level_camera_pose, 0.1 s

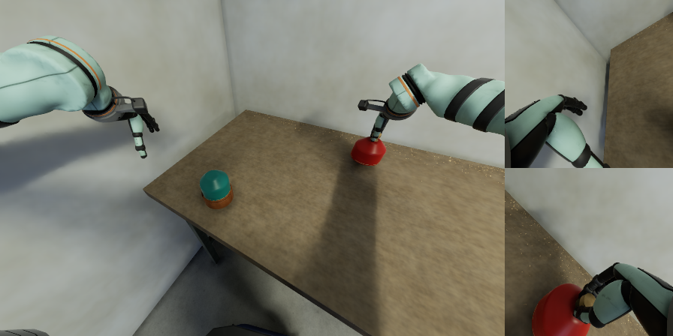R 374 321 454, 0 100 0, 56 0 83, 12, tips 13 23 104, 18 47 105, 3 50 105. L -268 234 347, -1 100 0, 18 0 -98, 81, tips 13 17 100, 18 -95 101, 3 -96 102. Base. Head 12 32. Camera 435, -3 70 71, 100 5 0
R594580364500600500556500583012t500500500i500500500m500500500 L433558337499600500518500402081t500500500i500500500m500500500 B500500500 E500500

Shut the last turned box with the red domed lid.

R593580363500600500556500583000t500511497i499493498m500495498 L432558336500600500518500402081i500499499 B482508551 E501500
